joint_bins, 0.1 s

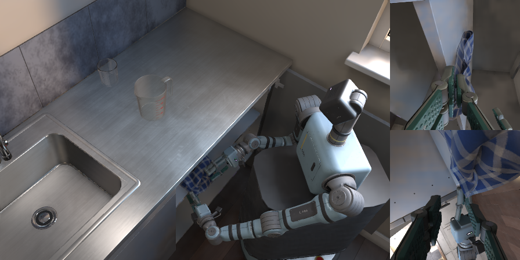R joints -13 7 123 39 -46 81, 426 -134 602, 83 44 -34, -46 19 -87, 41. L joints 40 -7 29 79 -64 -18, 521 -65 543, 27 -93 -23, 7 -22 97, 2. Torso joints 48. Camera 675 782 2090, -11 -61 -78, -99 13 4

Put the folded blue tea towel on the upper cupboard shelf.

128 128 128 128 128 128 87 130 128 124 133 127 124 11 128
